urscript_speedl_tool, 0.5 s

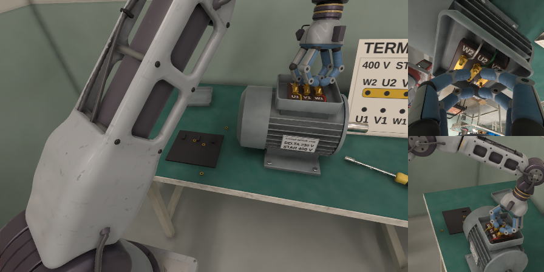R 258 300 492, -8 93 -35, 94 19 28, 15, tips 19 -15 131, 18 15 131, -18 12 130, -18 -11 130. Base. Camera 535, -5 68 73, 100 7 0

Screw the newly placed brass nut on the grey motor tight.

speedl(in_tool([0.012, 0.028, -0.009, -0.49, -0.31, -1.47]), a=5)
rq_move(229)
set_thumb([0.000, 0.002, 0.000])
set_index([0.000, 0.000, 0.000])
set_middle([0.000, 0.004, 0.000])
set_ring([0.000, -0.006, 0.000])
set_base([0.000, 0.000, 0.000])
